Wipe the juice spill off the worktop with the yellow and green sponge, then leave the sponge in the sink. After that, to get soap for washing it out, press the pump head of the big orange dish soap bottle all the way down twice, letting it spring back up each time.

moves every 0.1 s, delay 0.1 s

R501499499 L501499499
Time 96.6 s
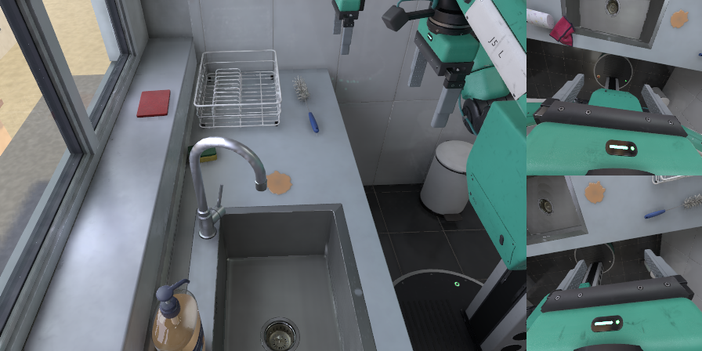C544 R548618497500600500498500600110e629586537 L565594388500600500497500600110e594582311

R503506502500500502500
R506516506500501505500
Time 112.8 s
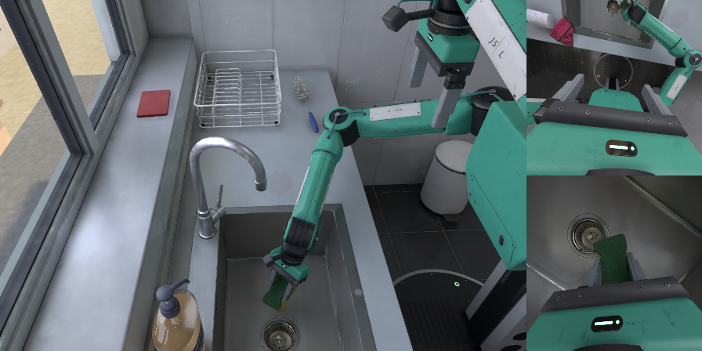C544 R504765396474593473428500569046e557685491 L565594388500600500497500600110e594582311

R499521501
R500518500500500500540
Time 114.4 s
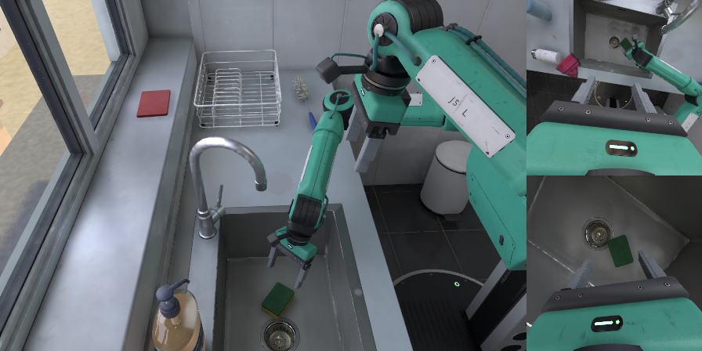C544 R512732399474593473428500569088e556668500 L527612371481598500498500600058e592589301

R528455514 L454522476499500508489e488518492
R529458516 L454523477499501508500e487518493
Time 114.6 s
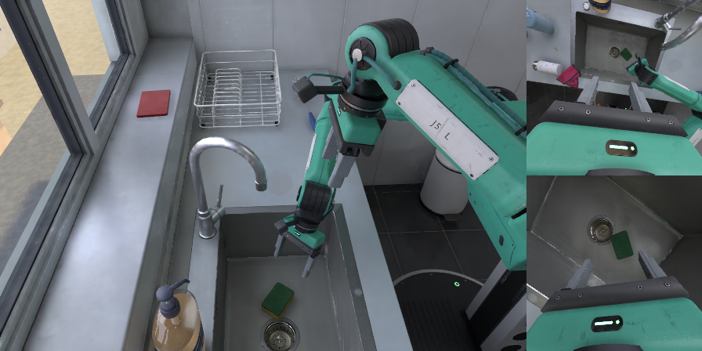C544 R516725401474593473428500569088e557663504 L520616367477597499498500600047e590592300

R528460517 L454523477500500508488e487518494
R523467514 L454523476500500508500e487519494
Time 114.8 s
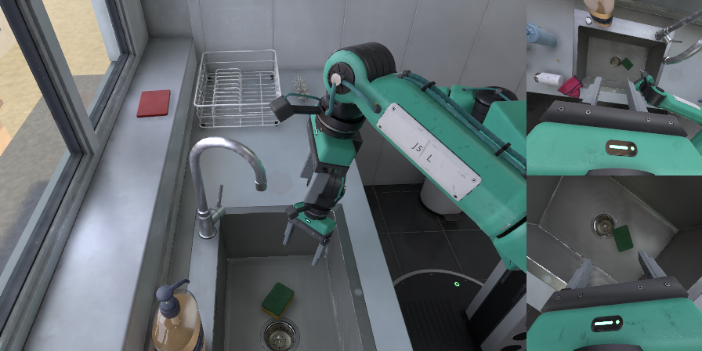C544 R523715405474593472428500569088e559659509 L507623361470596500498500600035e587596298

R518476510 L453523475500500508489e487519496
R511487505 L453523475500500508500e486519498
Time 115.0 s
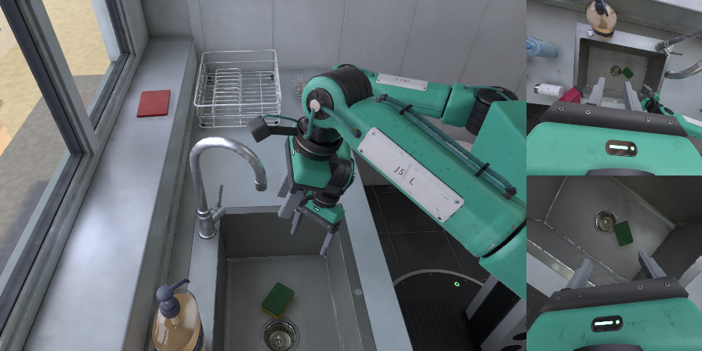C544 R526711406474593473428500569088e560656512 L499626357467594500498500600024e585599297

R504495502 L452523476499500509489e485519500
L452522476499500509500e484519502
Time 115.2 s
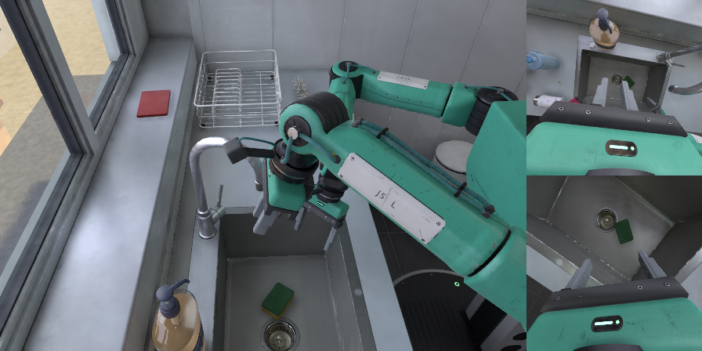C544 R527710407474593473428500569088e561655513 L486633351460592499498500600013e582603297

L452521477500500508487e483520505
L452520479500500508500e482521509
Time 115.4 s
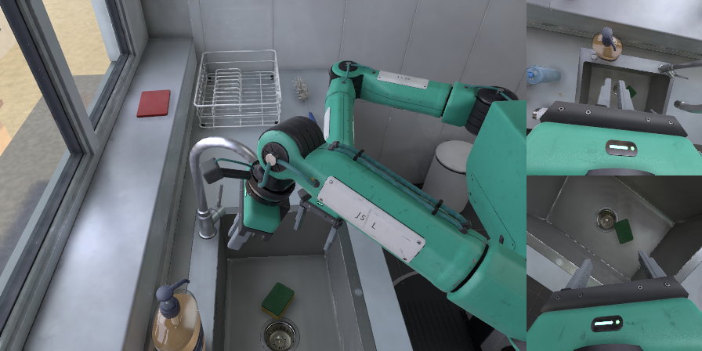C544 R527710407474593473428500569088e561655513 L478636347456590499499500600000e579607297

L452521483500500509500e480522512
L452523487499500509500e478523516
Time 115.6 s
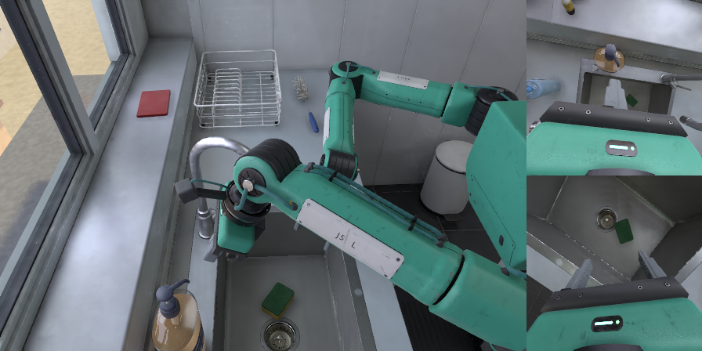C544 R527710407475593473428500569088e561655513 L465642342450587500499500600000e575611300

L453524490499500508500e477523520
L460521495500500507500e479521521
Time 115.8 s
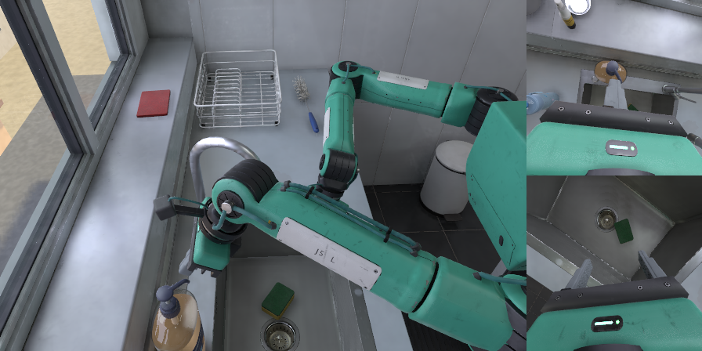C544 R527710407475593473427500569088e561655513 L457647341447585499499500600000e571616303

L471516498500500506500
L486508500
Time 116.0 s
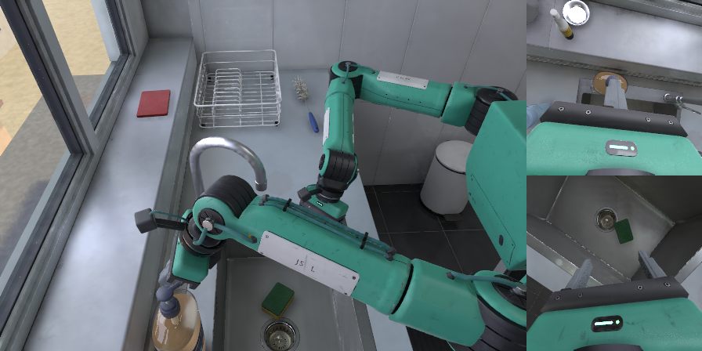C544 R527711407475593473427500569088e561655513 L449651340443582499499500600000e568619307

L497501501
hold
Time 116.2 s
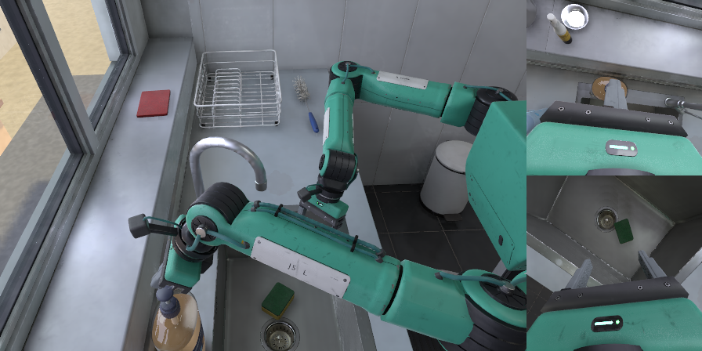C544 R527710407475593473427500569088e561655513 L449651340443582499499500600000e567620307

hold
L501499501
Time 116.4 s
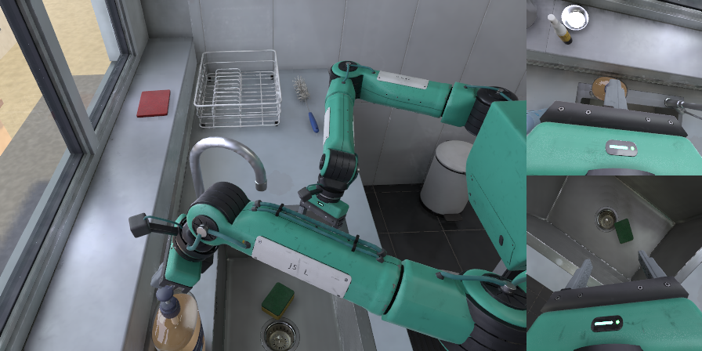C544 R527710407475593473427500569088e561655513 L449651340443582499499500600000e567620307

hold
hold
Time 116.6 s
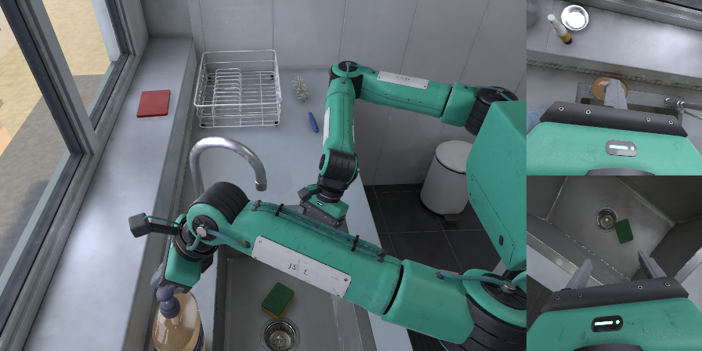C544 R527710407475593473427500569088e561655513 L449651341443582499499500600000e567620307

L502498501
hold
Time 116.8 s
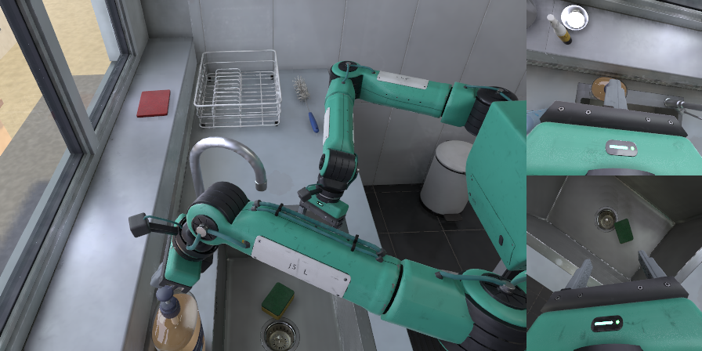C544 R527710407475593473428500569088e561655513 L449651341443582499499500600000e567620307

L502498501
hold
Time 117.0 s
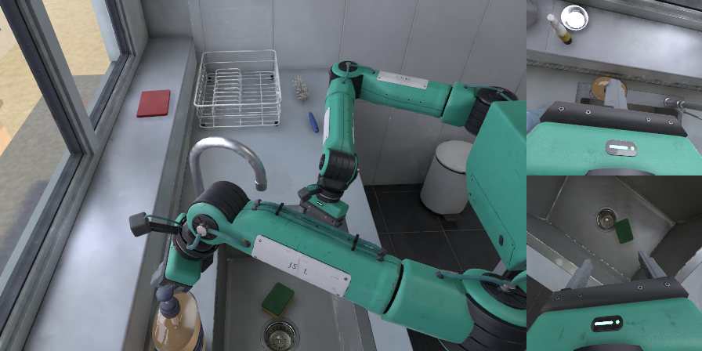C544 R527710407475593473427500569088e561655513 L449651341443582499499500600000e567620307

hold
L502506499
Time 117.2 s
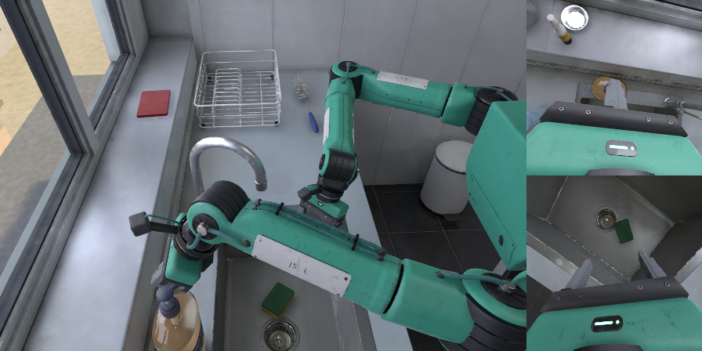C544 R527710407475593473427500569088e561655513 L449651341443582499499500600000e567620307

L502513498
L501516498
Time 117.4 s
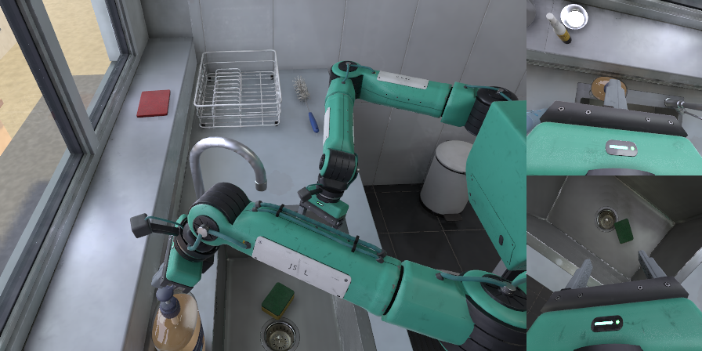C544 R527710407475593473427500569088e561655513 L449654340442582499499500600000e567621306

L501515499
L501515500
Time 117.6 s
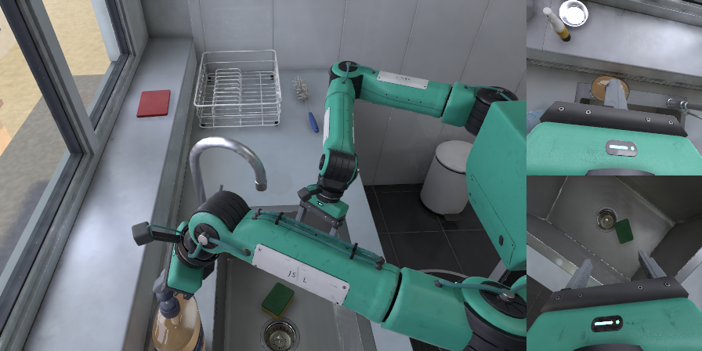C544 R527710407475593473427500569088e561655513 L449657340443582499499500600000e567623305

L502515501
L502517501
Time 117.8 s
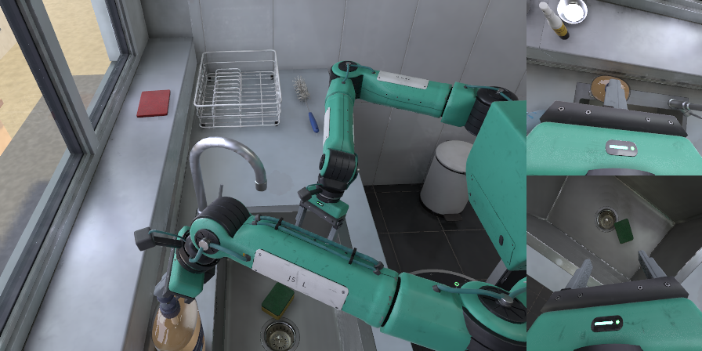C544 R527710407474593473427500569088e561655513 L449660340442581499499500600000e567624304

L501519501e497507502
L500515501
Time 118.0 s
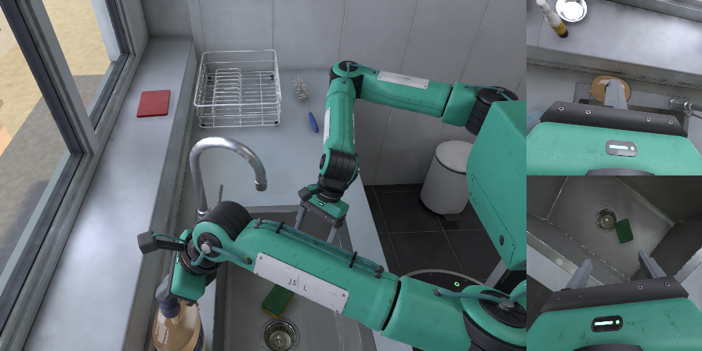C544 R527710407474593473427500569088e561655513 L449661340441581499499500600000e567624304

L501513501
hold
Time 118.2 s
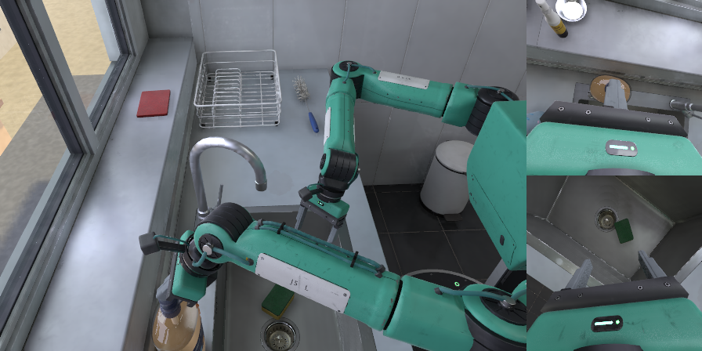C544 R527710407474593473427500569088e561655513 L449661340441581499499500600000e567624304

hold
hold
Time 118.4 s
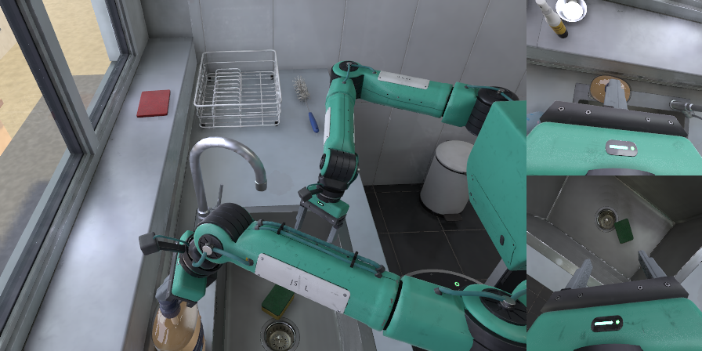C544 R527710407474593473427500569088e561655513 L449661340441580499499500600000e567624304

hold
hold
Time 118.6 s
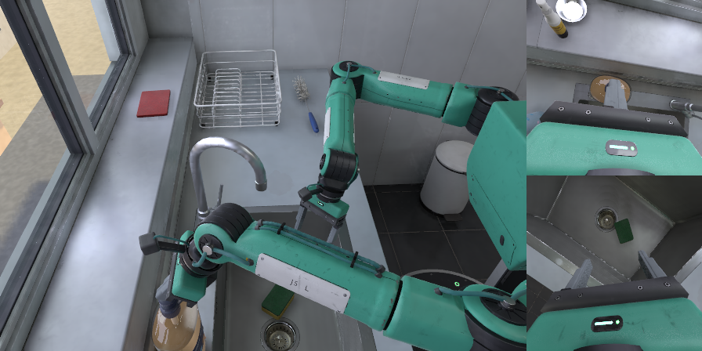C544 R527710407474593473427500569088e561655513 L449661340441580499499500600000e567624304

hold
hold
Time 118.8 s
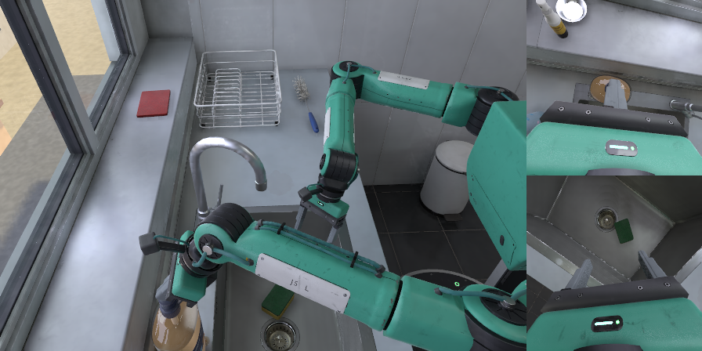C544 R527710407474593473427500569088e561655513 L449661340441580499499500600000e567624304

hold
hold
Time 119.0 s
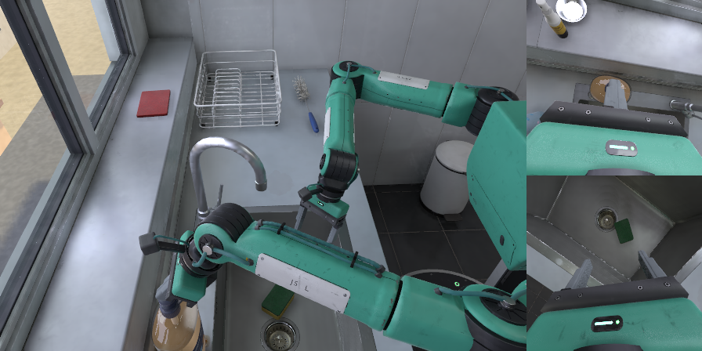C544 R527710407474593473427500569088e561655513 L449661340441580499499500600000e567624304

hold
hold
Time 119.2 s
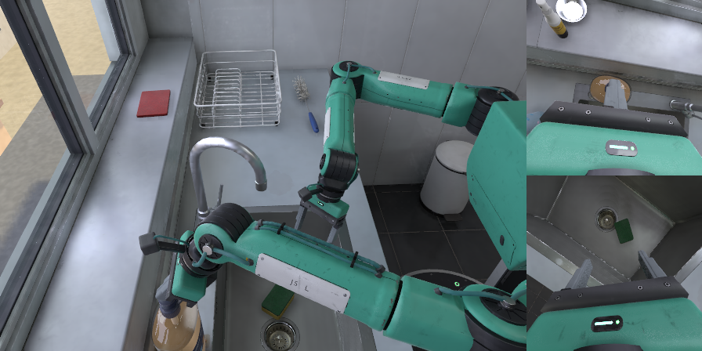C544 R527710407474593473427500569088e561655513 L449661340441580499499500600000e567624304

L501503501
L501492501
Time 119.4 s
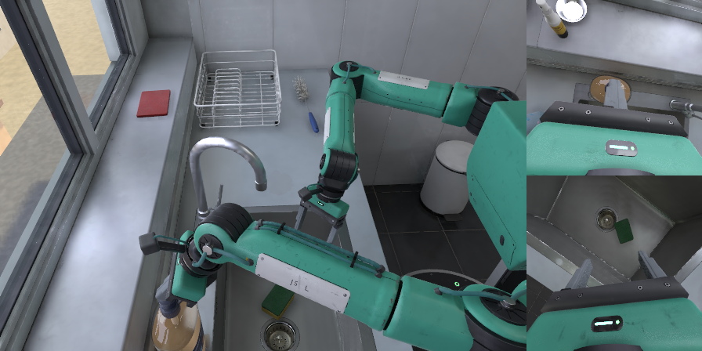C544 R527710407475593473427500569088e561655513 L449660340441581499499500600000e567624304

L501483501
L501481501
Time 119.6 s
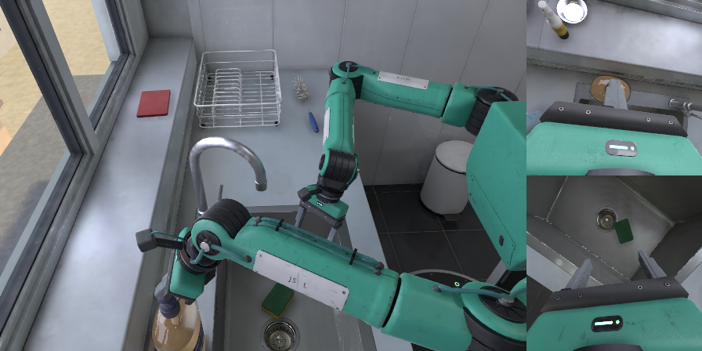C544 R527710407475593473427500569088e561655513 L449657340442582499499500600000e567623305

L501487501
hold
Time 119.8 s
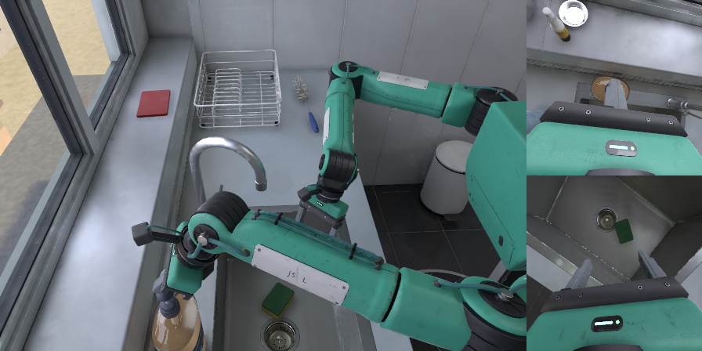C544 R527710407475593473427501569088e561655513 L449654340443582499499500600000e567622306

L502505500
L501512499
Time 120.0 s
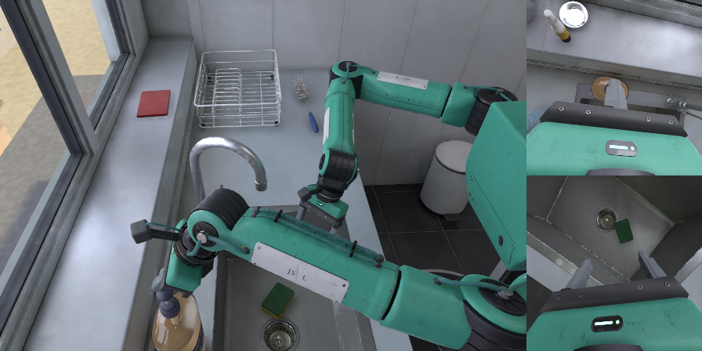C544 R527710407475593473427500569088e561655513 L449655340443582499499500600000e567622306

L501516499
L501515500e497506500
